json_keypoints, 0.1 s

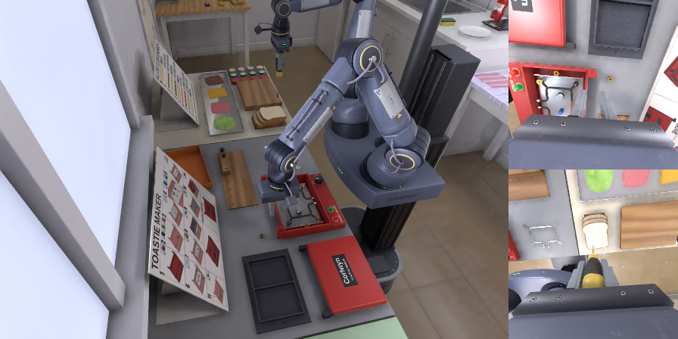R 319 -353 1110, 0 0 -100, 0 -100 0, 29. L 474 249 933, 0 -1 -100, 100 0 0, 24. Base. Camera 662 840 1691, -14 -71 -69, -98 20 -1
{"right": {"points": [319.3, -353.4, 1230.1, 319.4, -328.7, 1110.1, 319.3, -378.0, 1110.1]}, "left": {"points": [474.4, 249.5, 1052.9, 496.5, 248.6, 932.9, 452.5, 248.5, 932.9]}, "base": [0.0, 0.0, 0.000]}

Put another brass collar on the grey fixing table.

{"right": {"points": [319.3, -353.5, 1230.3, 319.5, -343.3, 1110.4, 319.5, -363.7, 1110.3]}, "left": {"points": [436.5, 246.8, 1052.4, 458.2, 246.0, 932.3, 414.2, 246.0, 932.4]}, "base": [-0.1, -0.1, 0.000]}
